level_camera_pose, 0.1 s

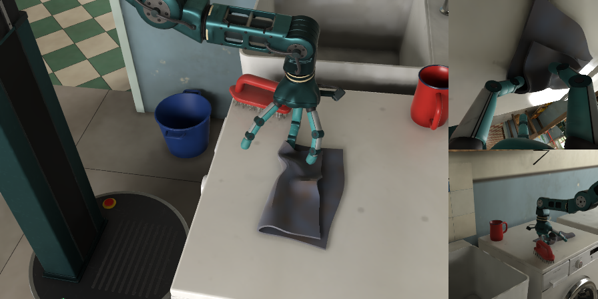R 82 782 788, -17 87 -46, -27 -49 -83, 91, tips 0 -7 152, 50 29 155, -83 48 147. Camera 807, -5 70 71, 100 7 0
R520696447483587454473451417091t500500500i500500500m500500500

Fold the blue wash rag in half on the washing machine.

R520696447483587454473451417076t500506496i487493501
